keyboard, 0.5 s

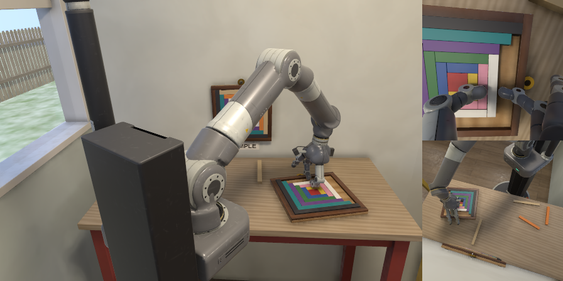R 361 691 1112, -13 99 3, -10 -5 99, 21, tips 0 -23 158, 30 118 162, 0 21 160, -30 118 162. Base. Camera 1573, -3 40 92, 100 6 0

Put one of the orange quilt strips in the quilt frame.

> a24 r25 s3 i1 q3 index 0 2 -3 ring 0 2 -2
